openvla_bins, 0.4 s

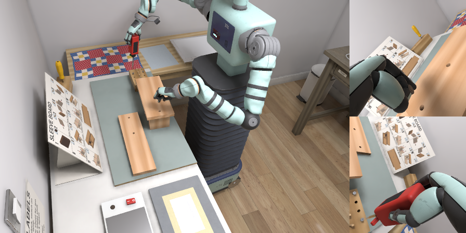R -217 -386 1425, -15 66 73, -69 46 -56, 34, tips 19 13 104, 15 61 105, 2 59 105. L -70 -71 1258, -36 56 75, 92 36 17, 0, tips 18 -37 68, 14 -40 104, 5 -37 62. Base. Camera 1867, 5 -71 -70

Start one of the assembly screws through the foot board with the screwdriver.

128 126 125 128 128 128 61 128 128 128 128 128 128 128 128 128 128 128 128 128 128 128 0 128 128 128 128 128 128 128 128 128 128 128 128
